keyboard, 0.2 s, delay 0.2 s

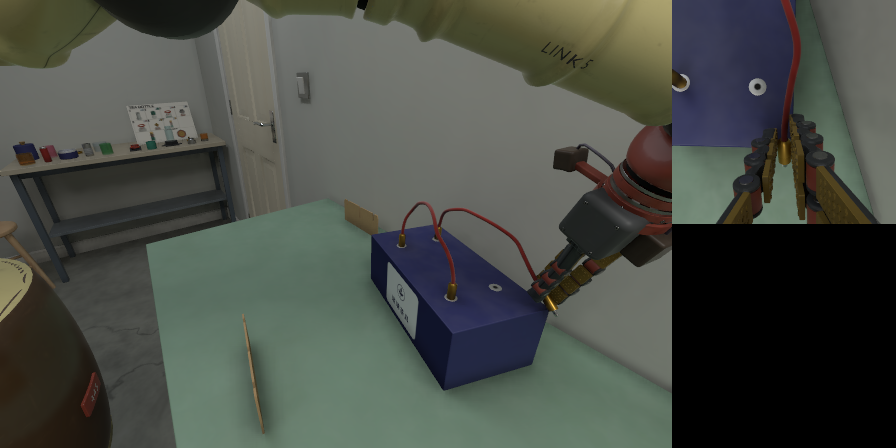R 283 281 359, -3 91 41, 94 -11 33, 12. Base. Camera 433, -2 43 90, 100 4 0

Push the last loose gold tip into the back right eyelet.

> a1 r6 w1 i3 e2 j1 x5
